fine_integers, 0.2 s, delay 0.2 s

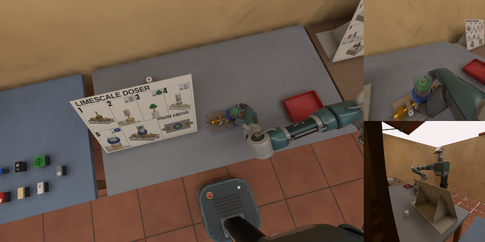R 506 -12 75, 40 36 -84, 66 -75 0, 50, tips 15 15 125, 24 79 125, 6 80 125, -10 40 58, -21 40 52. Base. Camera 324 248 832, 27 -5 -96, -24 -97 -1
50575,-1179,7522,-26475,-10046,-7786,4966,1488,1488,12451,2404,7939,12544,630,7970,12534,-981,4031,5751,-2118,3998,5219,0,0,0

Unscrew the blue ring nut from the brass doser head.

50680,-1154,7591,-24540,-13081,-7288,3517,1782,4605,11661,2210,6105,12237,607,6038,12034,-1034,4081,5698,-2107,4074,5127,6,-4,1
